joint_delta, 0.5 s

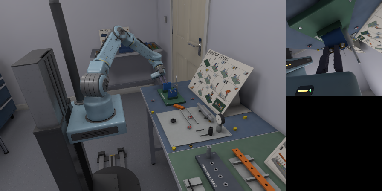R joints -68 61 -40 90 -25 68 122, 505 265 76, 17 -68 -71, 97 -3 26, 13. Torso joints 537. Base. Camera 165 -891 611, 13 88 -46, 98 -19 -8

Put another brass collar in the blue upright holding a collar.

R499499500503500498501515 B500500500
